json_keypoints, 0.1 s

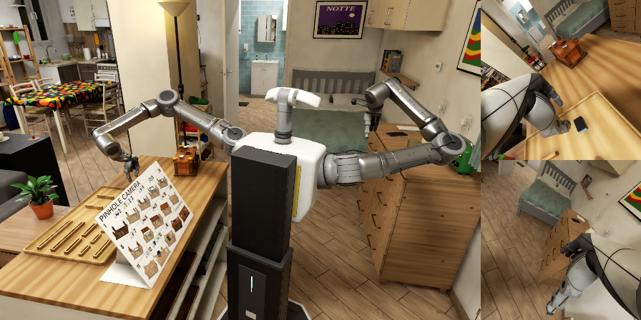R 545 -237 327, 0 0 -100, 100 0 0, 104, tips 9 -10 133, 25 112 135, 7 113 135, -11 113 131. L -81 694 129, 0 0 -100, -96 -29 0, 21, tips 14 -25 134, 16 -77 135, 7 -47 80, -11 -43 71. Base. Camera -930 -368 808, 79 44 -42, 49 -87 0
{"right": {"points": [545.6, -237.2, 447.4, 483.5, -237.2, 327.5, 607.2, -237.1, 327.3], "thumb": [8.8, -10.0, 133.1], "index": [24.9, 112.2, 134.9], "middle": [6.5, 112.7, 135.3], "ring": [-11.4, 113.1, 131.3]}, "left": {"points": [-81.1, 694.3, 248.7, -100.2, 688.2, 128.7, -61.1, 699.9, 128.8], "thumb": [14.3, -24.8, 133.9], "index": [16.2, -76.5, 135.1], "middle": [7.2, -47.0, 79.9], "ring": [-10.7, -43.2, 71.1]}, "base": [0.0, 0.0, 0.000]}

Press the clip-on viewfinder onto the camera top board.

{"right": {"points": [545.8, -237.1, 447.2, 483.8, -237.2, 327.3, 607.5, -237.1, 327.2]}, "left": {"points": [-87.2, 694.0, 212.7, -106.8, 688.6, 92.7, -67.2, 699.1, 92.8], "thumb": [14.7, -24.8, 134.0], "index": [16.1, -76.2, 135.1], "middle": [7.1, -47.1, 80.1], "ring": [-10.7, -43.7, 70.5]}, "base": [0.1, 0.0, 0.000]}
